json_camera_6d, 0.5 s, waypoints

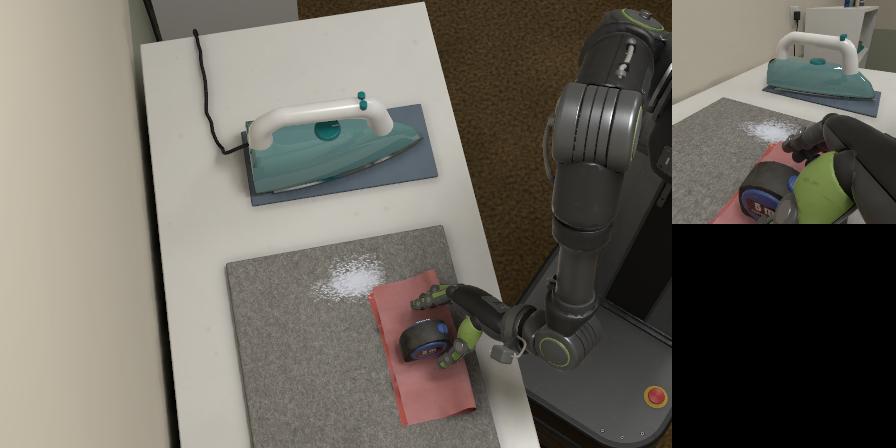R 136 150 1473, -61 54 58, -33 -84 43, 75, tips 16 4 113, 25 94 112, 7 97 115, -12 97 112, -28 93 93. Camera 1459, -3 -45 -89
{"arm": {"position": [0.136, 0.150, 1.473], "rotation": [-0.719, -0.073, -0.691, -0.327, -0.841, 0.430], "gripper": 0.075, "thumb": [0.016, 0.004, 0.113], "index": [0.025, 0.094, 0.112], "middle": [0.007, 0.097, 0.115], "ring": [-0.012, 0.097, 0.112], "little": [-0.028, 0.093, 0.093]}}

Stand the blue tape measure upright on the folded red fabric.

{"arm": {"position": [0.163, 0.106, 1.407], "rotation": [-0.719, -0.073, -0.691, -0.327, -0.842, 0.429], "gripper": 0.075, "thumb": [0.016, 0.004, 0.113], "index": [0.025, 0.096, 0.111], "middle": [0.007, 0.097, 0.115], "ring": [-0.012, 0.097, 0.112], "little": [-0.028, 0.094, 0.093]}}
